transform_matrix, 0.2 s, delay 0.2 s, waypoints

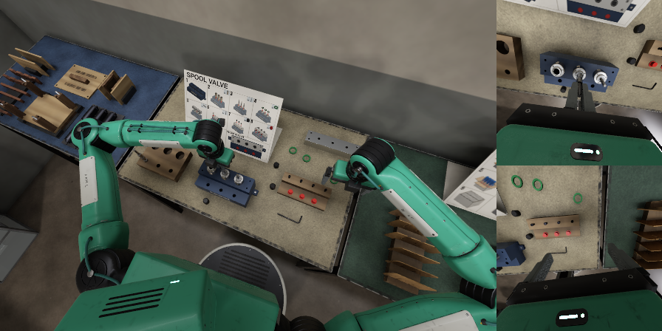R 504 -282 233, 0 0 -100, 0 -100 0, 110. L 475 132 185, 0 0 -100, -10 -100 0, 7. Base. Camera 209 -113 942, 36 18 -92, 31 -95 -7
right matrix: 1.000 0.000 0.004 0.504 0.000 -1.000 0.002 -0.282 0.004 -0.002 -1.000 0.233; gripper: 0.110
left matrix: 0.995 -0.096 -0.001 0.475 -0.096 -0.995 -0.001 0.132 -0.001 0.001 -1.000 0.185; gripper: 0.007
base: 0.000 0.000 0.000

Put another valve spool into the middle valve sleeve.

right matrix: 1.000 0.000 -0.001 0.504 0.000 -1.000 -0.001 -0.281 -0.001 0.001 -1.000 0.233
left matrix: 0.995 -0.099 -0.004 0.475 -0.099 -0.995 0.000 0.132 -0.004 0.000 -1.000 0.145; gripper: 0.000
